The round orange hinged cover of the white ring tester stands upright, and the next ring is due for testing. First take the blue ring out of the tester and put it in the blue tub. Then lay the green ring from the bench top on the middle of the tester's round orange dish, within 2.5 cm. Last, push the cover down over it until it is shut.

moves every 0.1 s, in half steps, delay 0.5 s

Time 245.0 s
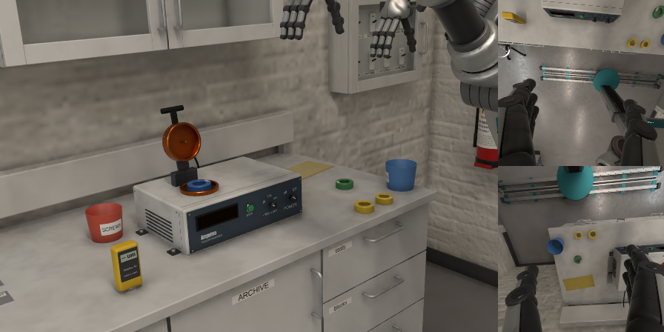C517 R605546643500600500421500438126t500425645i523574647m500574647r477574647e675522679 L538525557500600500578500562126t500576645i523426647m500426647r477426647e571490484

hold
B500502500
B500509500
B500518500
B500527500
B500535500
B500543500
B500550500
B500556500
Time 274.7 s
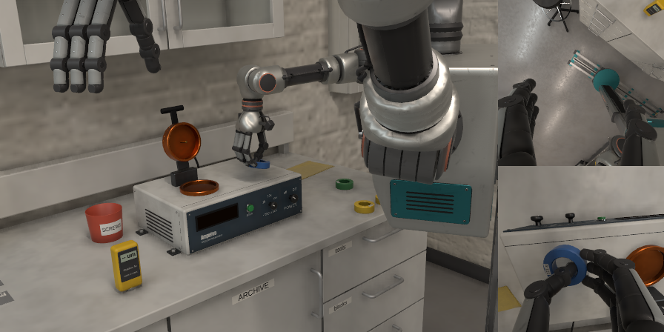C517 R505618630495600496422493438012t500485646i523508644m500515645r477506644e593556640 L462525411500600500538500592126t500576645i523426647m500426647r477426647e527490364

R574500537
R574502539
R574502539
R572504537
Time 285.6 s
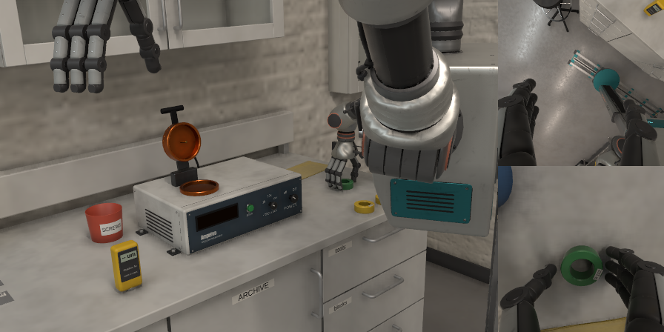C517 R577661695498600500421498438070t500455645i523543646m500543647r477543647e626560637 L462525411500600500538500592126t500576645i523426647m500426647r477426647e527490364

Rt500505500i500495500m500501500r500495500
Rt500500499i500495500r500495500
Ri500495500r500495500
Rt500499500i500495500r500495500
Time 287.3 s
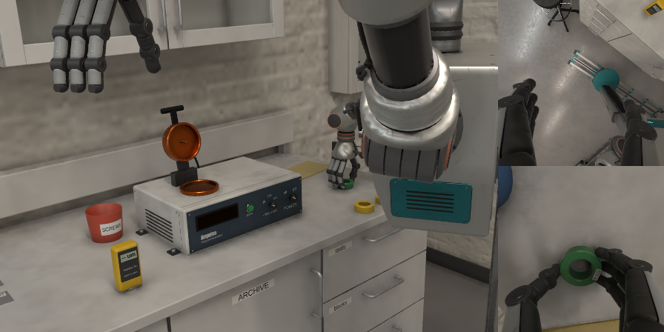C517 R577661695498600500421498438055t500463645i523529647m500536647r477527647e626560637 L462525411500600500538500592126t500576645i523426647m500426647r477426647e527490364

R498470500
R497452495
R494436491
R483428482
R473430472
R459436461
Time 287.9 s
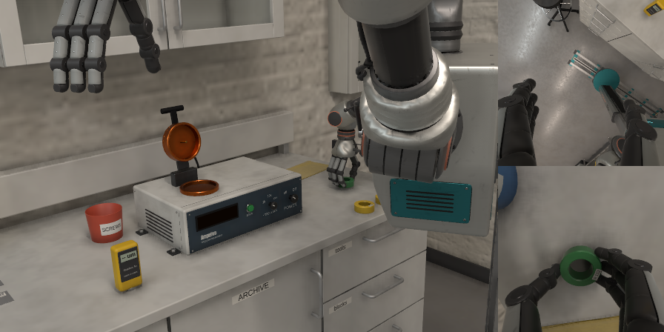C517 R577657695498600500422498438055t500463645i523529647m500536647r477527647e628559637 L462525411500600500538500592126t500576645i523426647m500426647r477426647e527490364

R448442455
R444444452
R447444451
R447446451
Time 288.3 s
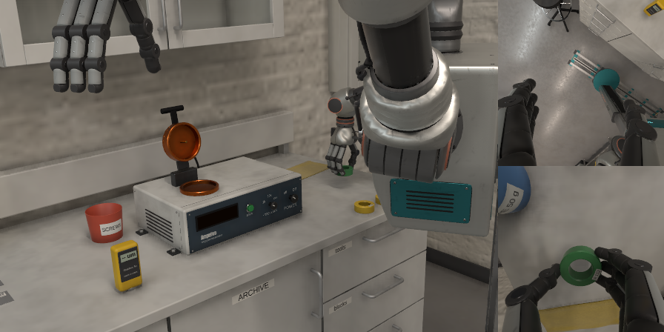C517 R575644692498600500422499438055t500463645i523529647m500536647r477527647e634557635 L462525411500600500538500592126t500576645i523426647m500426647r477426647e527490364

R445448450
R443452450
R440458451
R436468451
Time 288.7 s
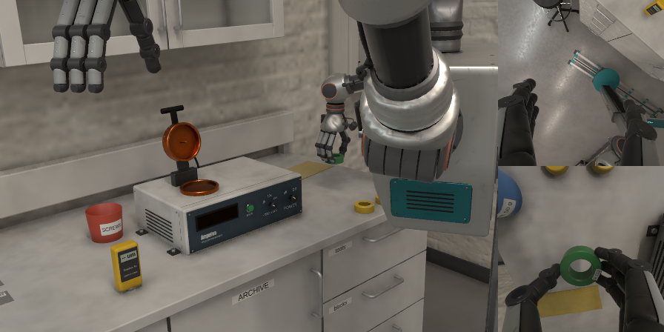C517 R564632682498600501422499438055t500463645i523529647m500536647r477527647e635556634 L462525411500600500538500592126t500576645i523426647m500426647r477426647e527490364

R433478448
R431488447
R429492447e447492512 Le500500500
R427496447e443490511
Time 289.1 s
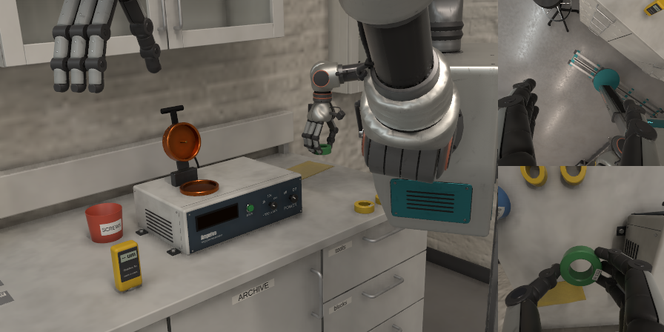C517 R552621672498600501422499438055t500463645i523529647m500536647r477527647e630555636 L462525411500600500538500592126t500576645i523426647m500426647r477426647e527490364

R427496447e439492508
R427500445
R427498447
R429498447
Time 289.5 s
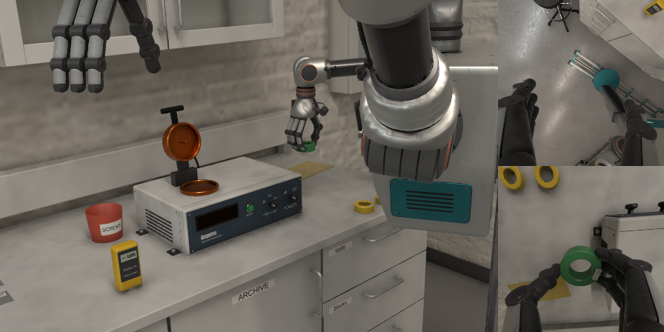C517 R537617660498600500422499438055t500463645i523529647m500536647r477527647e620554639 L462525411500600500538500592126t500576645i523426647m500426647r477426647e527490364

R429498447
R427498447
R427498447e430494492
R427498445e427492489
